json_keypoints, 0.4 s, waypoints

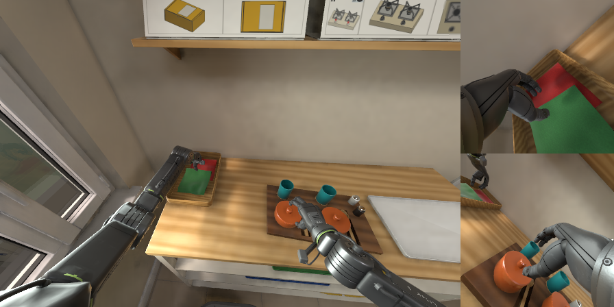R 407 -202 1018, 46 8 -88, 87 15 47, 52, tips 12 7 105, 20 72 105, 5 72 105, -9 34 55, -18 33 50. L 688 217 931, 5 0 -100, -100 3 -5, 35, tips 12 -15 105, 19 -63 105, 5 -64 105, -8 -34 56, -18 -33 50. Base. Head 4 42. Camera 137 5 1529, 74 5 -67, 7 -100 0
{"right": {"points": [351.9, -211.3, 1124.5, 375.7, -207.4, 1001.5, 438.8, -196.3, 1035.4], "thumb": [12.4, 6.8, 104.8], "index": [19.9, 71.8, 105.2], "middle": [5.4, 71.9, 105.3], "ring": [-8.5, 33.9, 55.2], "little": [-17.7, 32.8, 50.0]}, "left": {"points": [682.9, 217.2, 1051.0, 660.7, 218.2, 929.9, 716.0, 216.6, 932.4], "thumb": [12.4, -15.5, 104.7], "index": [19.4, -63.4, 105.0], "middle": [5.1, -63.5, 105.1], "ring": [-8.4, -34.2, 55.6], "little": [-17.7, -33.0, 49.9]}, "base": [0.0, 0.0, 0.000], "head": [0.070, 0.732]}

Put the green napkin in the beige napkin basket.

{"right": {"points": [351.8, -211.2, 1124.5, 375.8, -207.4, 1001.5, 438.7, -196.3, 1035.4], "thumb": [12.5, 7.3, 104.7], "index": [19.9, 72.0, 105.2], "little": [-17.4, 32.8, 49.3]}, "left": {"points": [676.9, 220.0, 1059.9, 656.4, 220.2, 938.5, 711.7, 218.4, 941.8], "thumb": [12.5, -15.5, 104.7], "index": [19.4, -63.5, 105.0], "middle": [5.1, -64.1, 105.0], "ring": [-8.4, -34.2, 55.8], "little": [-17.0, -32.7, 49.3]}, "base": [0.1, 0.0, 0.000]}
